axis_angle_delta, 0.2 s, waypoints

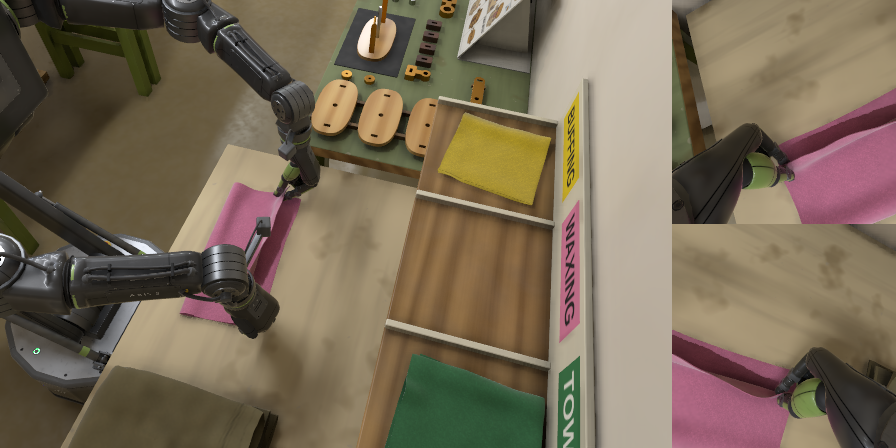R 604 -129 35, -53 24 -82, 82 -9 -56, 0, tips 9 41 124, 18 50 125, 7 45 62, -10 43 56, -22 42 51. L 588 138 34, -53 -23 -82, -82 -9 56, 0, tips 14 -39 126, 17 -54 126, 7 -45 63, -10 -43 56, -22 -42 51. Base. Camera 846 -497 896, -12 56 -82, 96 26 4

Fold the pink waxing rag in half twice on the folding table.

right position: 1.1 0.0 -0.6; rotation: -0.14 -0.99 0.00 2.6; thumb: 0.7 1.2 -0.4; index: 0.1 -1.0 -0.4
left position: 0.9 0.0 -0.6; rotation: 0.08 -1.00 0.00 3.0; thumb: 0.2 -1.8 -0.5; index: 0.2 1.6 -0.6
